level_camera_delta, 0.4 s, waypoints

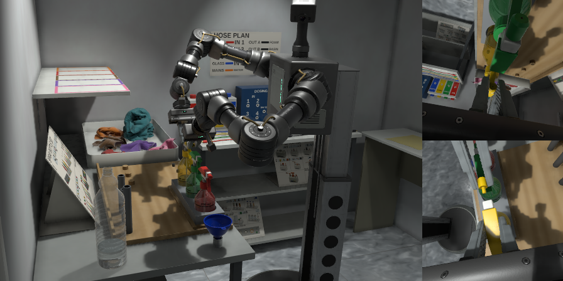R -85 457 1535, 17 87 -47, -94 1 -33, 21. L -57 454 1460, -23 71 67, -94 0 -33, 13. Base. Camera 695, 1 29 96, 100 -2 0

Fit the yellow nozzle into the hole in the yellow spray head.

R500500500499501501479 L498508504502499500487 B500500500
